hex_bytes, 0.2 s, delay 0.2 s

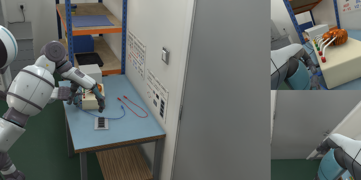R -181 670 1087, 0 100 0, 97 0 -24, 119, tips 21 -14 152, 30 130 154, 6 130 154. L -353 1133 1841, 23 93 27, 18 23 -96, 0, tips 24 -44 134, 27 -68 137, 9 -56 79. Base. Camera 1974, 2 48 88, 100 -4 0

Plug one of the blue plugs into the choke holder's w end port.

8008008008008008000008008008008008008008008008008018057FD8048137E5FFF800800800800800800800800800800800800
